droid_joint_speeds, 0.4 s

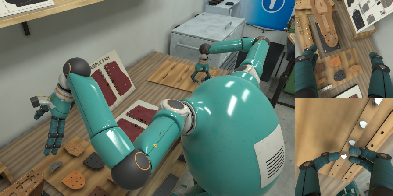R joints 83 99 -63 118 -85 77 -14, 429 -368 843, 0 0 -100, -57 -82 0, 19, tips 0 -18 129, 12 18 130, -12 18 130. L joints 117 146 -62 119 -94 104 -6, 244 625 1129, 20 54 -82, 98 -7 19, 126, tips 0 75 145, 12 -74 147, -12 -74 147. Torso joints 391. Base. Camera -338 676 1611, 64 -50 -58, -62 -79 0

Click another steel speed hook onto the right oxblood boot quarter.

[-0.01, -0.01, 0.00, -0.01, -0.01, -0.01, 0.00, 0.89, 0.000, 0.002, 0.000, 0.000, -0.004, -0.003, 0.000, -0.006, 0.001, 0.00, 0.00, 0.00, 0.00, 0.00, 0.00, 0.00, 0.00, 0.000, 0.000, 0.000, 0.000, 0.000, 0.000, 0.000, 0.000, 0.000, 0.000, 0.000, 0.000, 0.000]
